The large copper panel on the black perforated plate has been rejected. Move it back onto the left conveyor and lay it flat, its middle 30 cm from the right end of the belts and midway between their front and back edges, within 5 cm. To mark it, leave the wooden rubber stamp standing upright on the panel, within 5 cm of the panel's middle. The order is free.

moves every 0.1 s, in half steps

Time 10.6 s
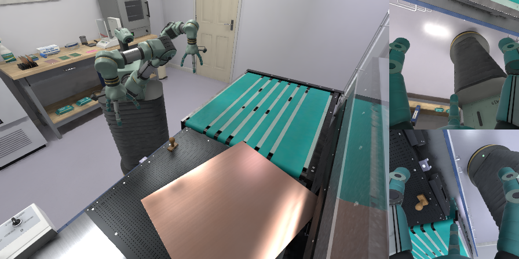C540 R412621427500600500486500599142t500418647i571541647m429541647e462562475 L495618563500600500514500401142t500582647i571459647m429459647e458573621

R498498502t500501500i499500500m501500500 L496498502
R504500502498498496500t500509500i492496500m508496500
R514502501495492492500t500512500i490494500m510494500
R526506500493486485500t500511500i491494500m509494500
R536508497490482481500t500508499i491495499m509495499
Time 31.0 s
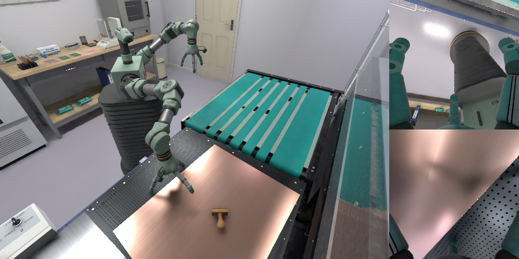C540 R475674366523595479430532564142t500391627i596552629m403552629e471602446 L495618563500600500514500401142t500582647i571459647m429459647e458573621

R448508591i496506500m503506500e521454556
R450508589i495506501m504505501
R453506582m505504502
R458508572m505503502
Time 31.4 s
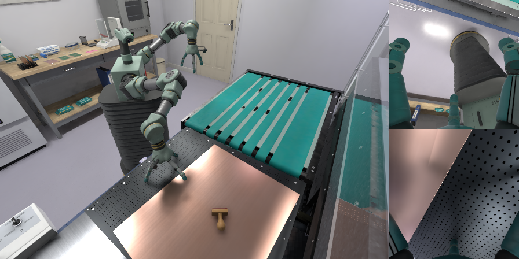C540 R467674380523595479429532563142t500391627i596555629m403556627e474594455 L495618563500600500514500401142t500582647i571459647m429459647e458573621

R467508555i496505500
R474508543
R481508530m504502502
R484510526
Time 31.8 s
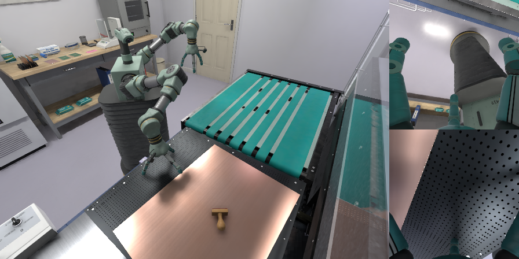C540 R463674388523595479429531563142t500391627i594555629m405556628e475590459 L495618563500600500514500401142t500582647i571459647m429459647e458573621

R489510517498500496500
hold
R495510509i498505499m503502501
Ri499505499
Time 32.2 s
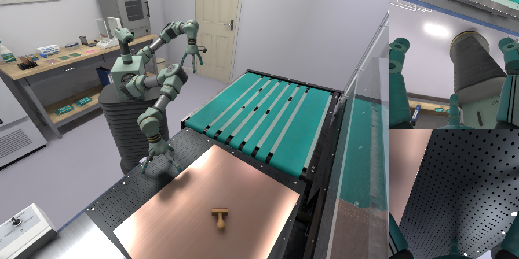C540 R462674389523595479429531563142t500391627i594555629m405555629e475590460 L495618563500600500514500401142t500582647i571459647m429459647e458573621

hold
R496508504i499504499
R496494502
R494472497i497501502
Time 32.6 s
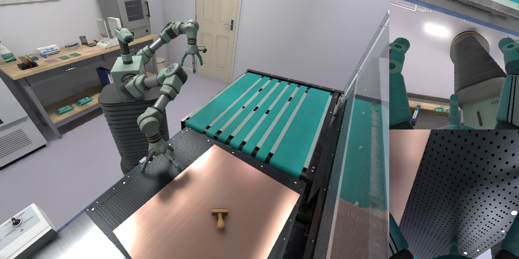C540 R462674390523595480429531563142t500391627i595558627m406556630e475589460 L495618563500600500514500401142t500582647i571459647m429459647e458573621

R492450479493502495500i498500502m501503500
R488434451491506491500i500498501m499500499
R483440421489512485500i501497500m498498499
R479456397486518479500i501497500m498498500
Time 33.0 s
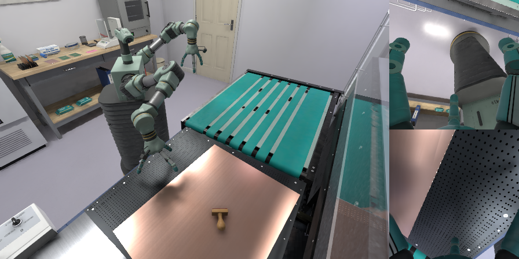C540 R460664380528592474434538565142t500391627i594557629m407556630e471585457 L495618563500600500514500401142t500582647i571459647m429459647e457573622

R478472384484522475500m498499499
R477478378482522474500m498500499
R475478378482522474500e455524428
R477476380480522474500e454526430
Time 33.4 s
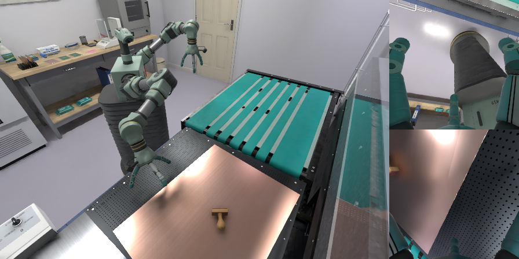C540 R457661358537584461450553568142t500391627i595555629m404556628e463588443 L495618563500600500514500401142t500582647i571459647m429459647e458573621

R475474380480522474500
R477476380480522474500
R477476380482522474500
R477476378482524474500
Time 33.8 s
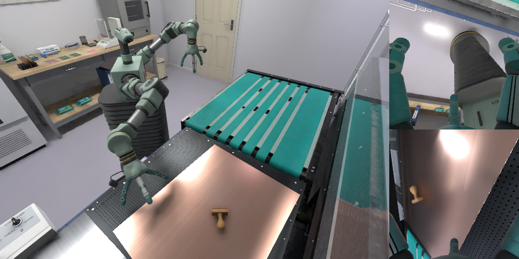C540 R453657336543573447468567567142t500391627i595555629m404556628e454594431 L495618563500600500514500401142t500582647i571459647m429459647e458573622

R477476378482524474500
R477478380482524474500
R478482388484518479500
R481486399487514485500
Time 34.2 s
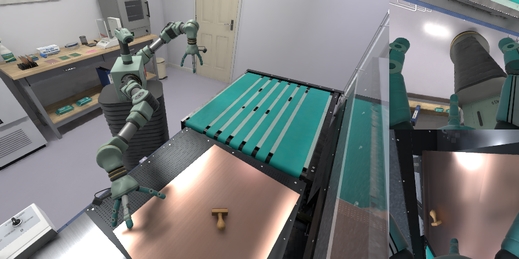C540 R450653315545562435486576563142t500391627i595555629m404556628e444604421 L495618563500600500514500401142t500582647i571459647m429459647e458573622

R485500425
R490516451
R494518474
R497510490498500498500
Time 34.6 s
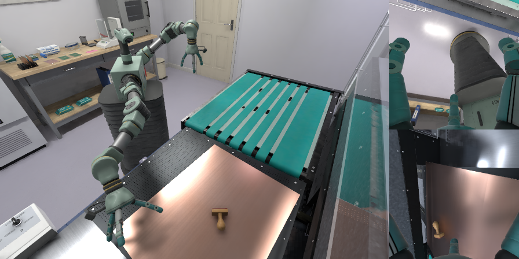C540 R448656305545559433490578562142t500391627i595555629m404556628e434612414 L495618563500600500514500401142t500582647i571459647m429459647e458573622

hold
hold
hold
hold
Rt500502502i499499502m502499502
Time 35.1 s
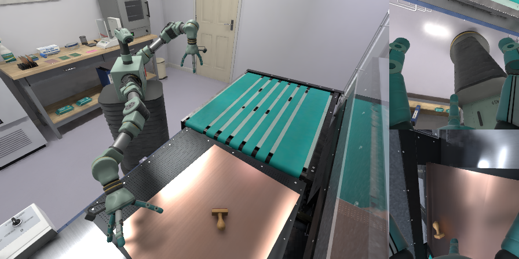C540 R448656305545559433490578561142t500391627i595555629m404556628e433612414 L495618563500600500514500401142t500582647i571459647m429459647e458573622

Rt500509508i492495507m509495508
Rt500518515i483490514m517490514
Rt500524516i479487515m522487515
Rt500519512i483490512m518490512
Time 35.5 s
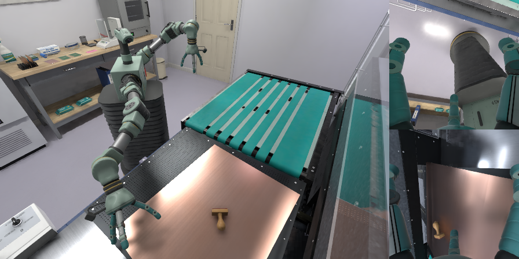C540 R448656305545559433490578561142t500411643i578545642m422545642e433612414 L495618563500600500514500401142t500582647i571459647m429459647e458573622

hold
Ri495497503
hold
hold
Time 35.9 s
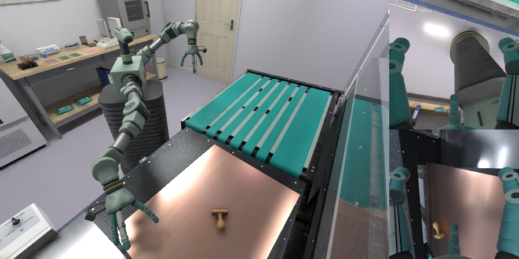C540 R448656305545559433490578561142t500418647i571541647m429542647e433612414 L495618563500600500514500401142t500582647i571459647m429459647e458573622

R496510502
R496526502
R496536502
R496532504
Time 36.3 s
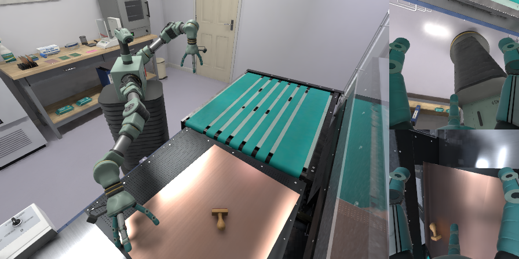C540 R448661305545559433490578561142t500418647i571541647m429541647e433614413 L495618563500600500514500401142t500582647i571459647m429459647e458573622

R501520508
R505510512
R510506517502500500500i500504499
R514502525i500505499
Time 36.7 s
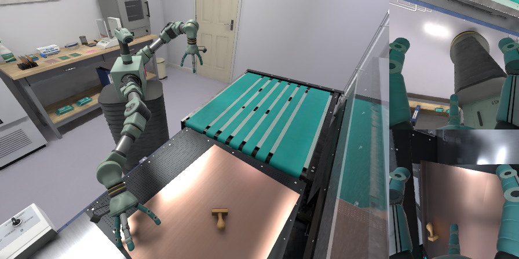C540 R449663307544559433489578561142t500418647i572535647m429541647e434614414 L495618563500600500514500401142t500582647i571459647m429459647e458573622

R513502537504502500500
R513500551504502500500e547464528
R514500567506502499500i498510499e556456539
R517498583508502499500i498512499e560448547
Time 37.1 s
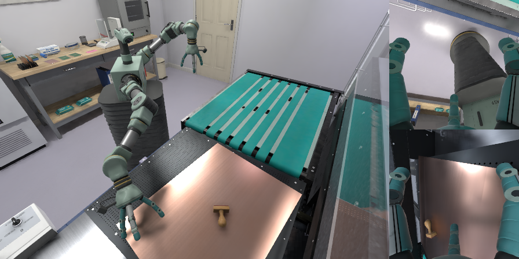C540 R452663315543561433488577562142t500418647i573534647m429541647e442608419 L495618563500600500514500401142t500582647i571459647m429459647e458573622

R520500593508504499500i497512498e565450554
R523500596508504499500i496513498
R525502596508504499500i494512499
R525502596510504499500i494513500
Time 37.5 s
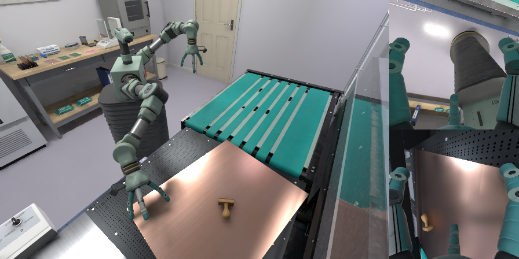C540 R455663331541563434487576564142t500418647i575537645m429541647e454599429 L495618563500600500514500401142t500582647i571459647m429459647e458573622

R523502596510504499500i494511500
R521502597510504499500i493511500e546464560
R519504597510504499500i492511500e542466561
R517504597510504499500i491511501e538468561
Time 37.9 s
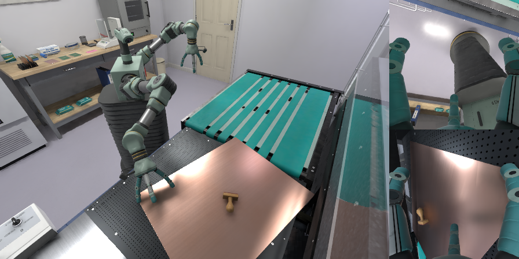C540 R459664347538567436486573567142t500418647i575538645m429541647e463593440 L495618563500600500514500401142t500582647i571459647m429459647e458573622

R517504599510504497500i490511501e538472563
R517504599510504497500i490512501e536474565
R514502587510504497500i489513501
R512504569i489513500
